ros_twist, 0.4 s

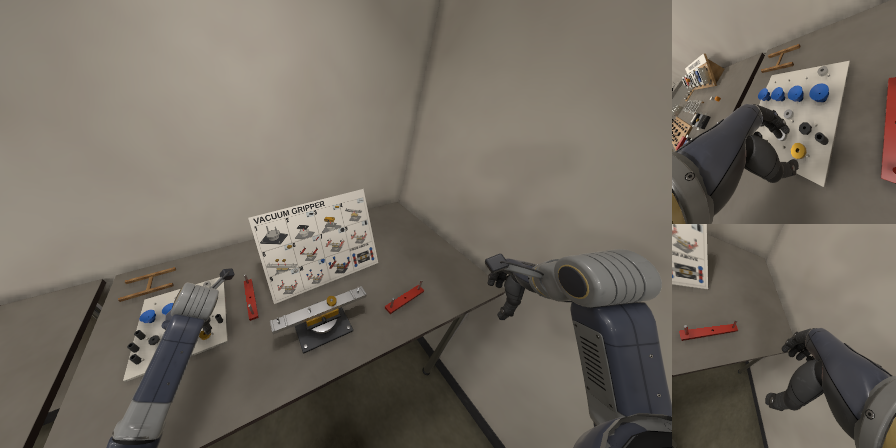R 392 -390 240, 0 0 -100, 92 -39 0, 72, tips 15 3 124, 21 91 125, 4 90 125, -13 91 121, -28 91 109. L 465 356 65, 0 0 -100, -44 -90 0, 44, tips 15 -17 124, 23 -77 125, 6 -77 126, -10 -40 66, -21 -39 59. Base. Camera 119 -6 678, 79 -5 -61, -7 -100 0

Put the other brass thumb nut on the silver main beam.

right_twist: {linear: {x: 0.000, y: 0.000, z: 0.000}, angular: {x: 0.00, y: 0.00, z: 0.00}}
right_gripper: {position: 0.072}
right_thumb: {thumb_x: 0.000, thumb_y: 0.000, thumb_z: 0.000}
right_index: {index_x: 0.000, index_y: 0.000, index_z: 0.000}
right_middle: {middle_x: 0.000, middle_y: 0.000, middle_z: 0.000}
right_ring: {ring_x: 0.000, ring_y: 0.000, ring_z: 0.000}
right_little: {little_x: 0.000, little_y: 0.000, little_z: 0.000}
left_twist: {linear: {x: -0.001, y: 0.000, z: -0.018}, angular: {x: 0.01, y: 0.00, z: 0.05}}
left_gripper: {position: 0.044}
left_thumb: {thumb_x: 0.000, thumb_y: 0.000, thumb_z: 0.000}
left_index: {index_x: 0.000, index_y: 0.000, index_z: 0.000}
left_middle: {middle_x: 0.000, middle_y: 0.000, middle_z: 0.000}
left_ring: {ring_x: 0.000, ring_y: 0.000, ring_z: 0.000}
left_little: {little_x: 0.000, little_y: 0.000, little_z: 0.000}
cmd_vel: {linear: {x: 0.000, y: 0.000}, angular: {z: 0.000}}
